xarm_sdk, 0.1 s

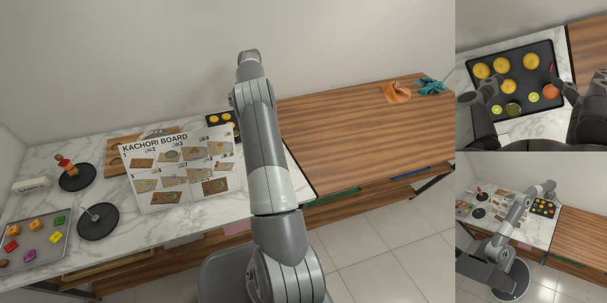R 853 -205 132, 27 -8 -96, -29 -96 0, 99, tips 0 -68 176, 30 121 160, 0 54 178, -30 125 157. Base. Camera 14 135 827, 61 -18 -77, -28 -96 0
arm.set_servo_cartesian([853.1, -205.2, 132.5, 180.0, -16.3, -16.9])
arm.set_gripper_position(552)
arm.move_thumb(0.0, -67.9, 175.8)
arm.move_index(30.3, 121.3, 160.1)
arm.move_middle(0.0, 54.3, 177.8)
arm.move_ring(-30.3, 124.8, 156.9)
base.move(0.0, 0.0, 0.0)

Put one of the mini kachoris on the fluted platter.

arm.set_servo_cartesian([879.1, -214.7, 91.4, 180.5, -19.2, -17.0])
arm.set_gripper_position(474)
arm.move_thumb(0.0, -58.9, 175.8)
arm.move_index(30.3, 124.8, 156.7)
arm.move_middle(0.0, 49.3, 177.8)
arm.move_ring(-30.3, 124.8, 157.1)
base.move(-0.1, 0.0, 0.0)
